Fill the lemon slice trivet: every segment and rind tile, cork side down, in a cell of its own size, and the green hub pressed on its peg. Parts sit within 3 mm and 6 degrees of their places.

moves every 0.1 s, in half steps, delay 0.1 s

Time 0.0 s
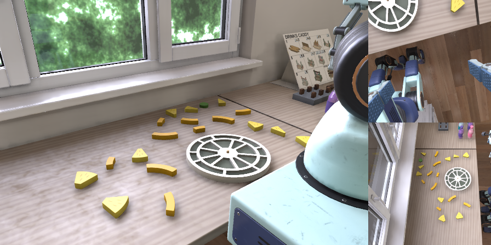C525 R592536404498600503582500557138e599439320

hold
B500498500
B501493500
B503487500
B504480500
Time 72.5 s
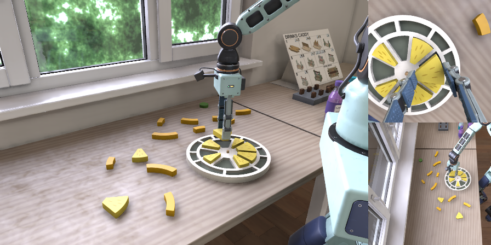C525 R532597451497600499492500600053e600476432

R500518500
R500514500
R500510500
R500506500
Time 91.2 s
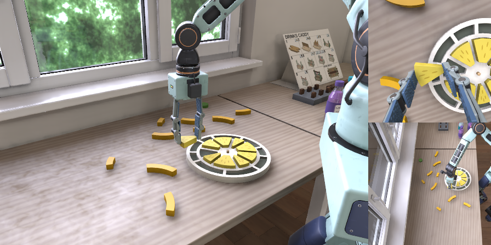C525 R504594437498600503593500538053e571469429

R545500499499538499500
R548504499499536499500
R548508499500532500500e534494498
R535518500500522500500
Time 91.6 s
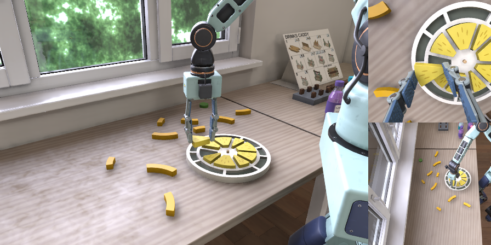C525 R514594437499600503599500510053e575464426

R517526501500510500500e514518515
R506524500e509524516
R503516500
R500512500500500500500e504512510
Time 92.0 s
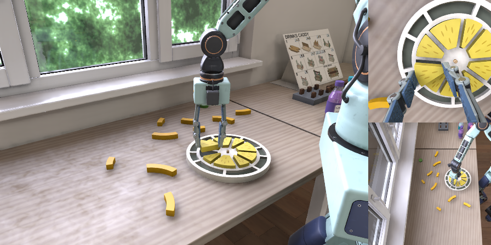C525 R519599436500600503600500500053e580467428

R499510501
R500508500
R500506500
hold
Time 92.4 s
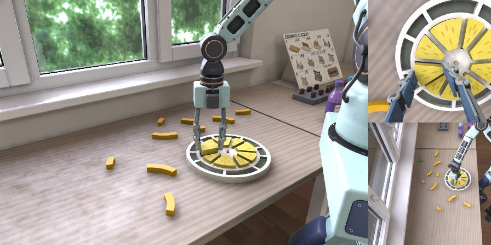C525 R519601436500600503600500500053e580469430

hold
hold
R500502500
R499502501501502501500
R499502501
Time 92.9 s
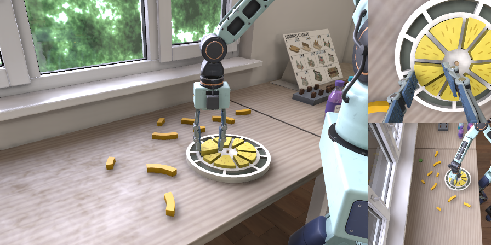C525 R519602437500600504600500500053e580469430

R500502500500500500500
R500506500
R500506500
R499508499
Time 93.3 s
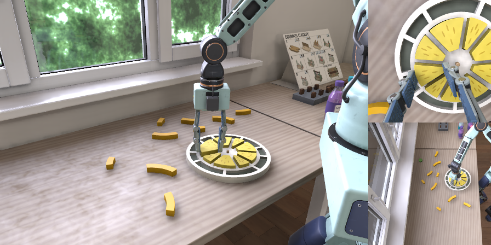C525 R519603437500600504600501499053e579470430

R499508499e505514509
R500506500
hold
hold
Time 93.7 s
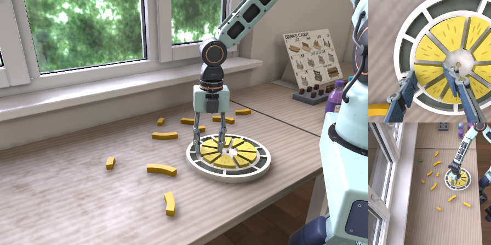C525 R519604436499600504600501499053e580472432

R500500500500500500515
R500500500500500500509
hold
hold
hold
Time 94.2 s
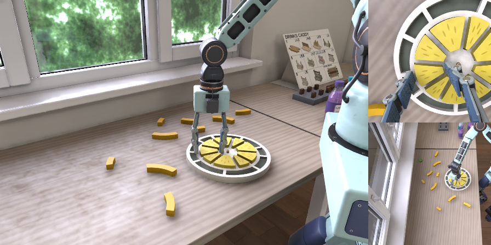C525 R519604436500600504600501499062e580472432

hold
hold
R500480500
R497460500
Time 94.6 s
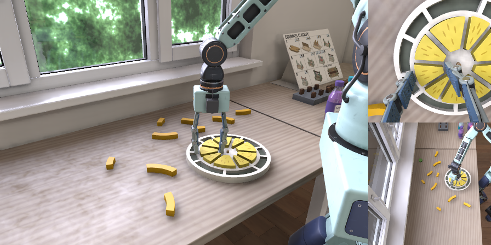C525 R519604436500600504600500499062e580472432

R482450498
R459452495499500499494
R432466492
R415486489500498500492
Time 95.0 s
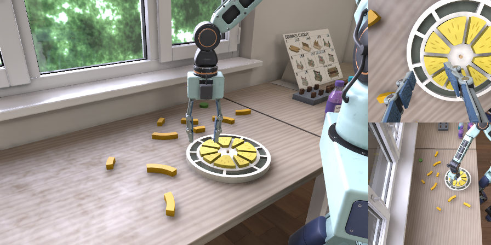C525 R512593436500600504600500499055e580467429

R407500486
R407506486500500500496
R407506489
R405504490501498501497
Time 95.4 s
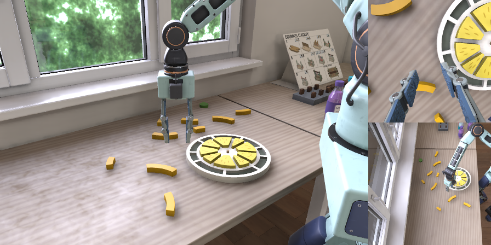C525 R493593433500600503600500500048e566472430

R405504490
R407504489501498501496
R407504489
R407504489500500503496
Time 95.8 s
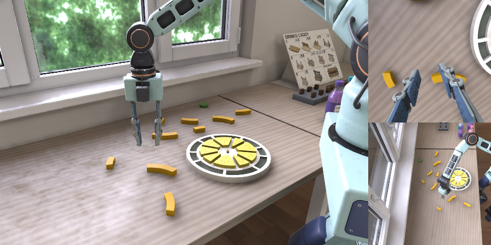C525 R472594430500600504600500501041e549480430

R407504489
R411506490
R427516492501498501500
R445524494
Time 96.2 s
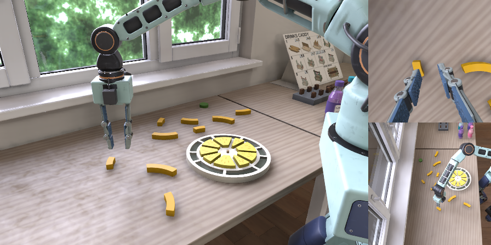C525 R452595428500600503600500501036e534490426

R468532495
R489536497
R499534499
R500528500
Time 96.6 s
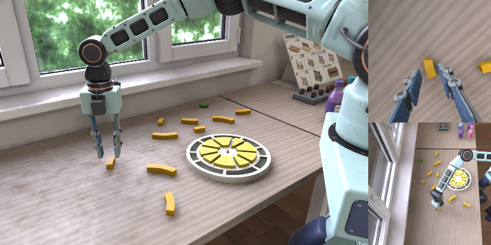C525 R446603427500600503600500502036e526497423

R500518500
R500512500
R500506500
hold
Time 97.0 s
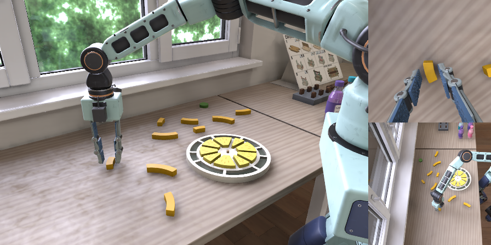C525 R446606427499600503600501502036e526500424

R500500500
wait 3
R500502500500500500477
hold
hold
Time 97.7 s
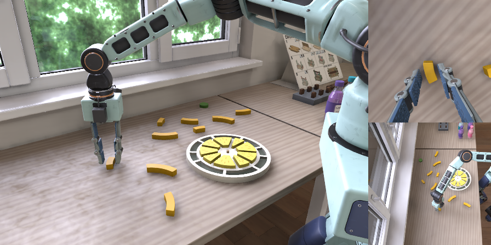C525 R446607427499600503600501502029e526500424

hold
hold
hold
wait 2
R500482500
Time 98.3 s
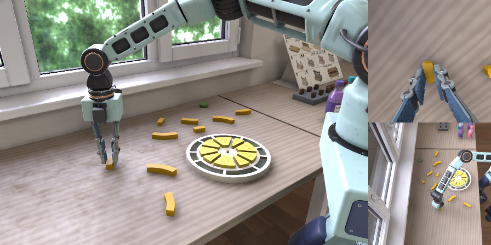C525 R446607427499600504600501502019e526500424

R503462500
R517450501
R535448502499498499500
R562460505499494499500
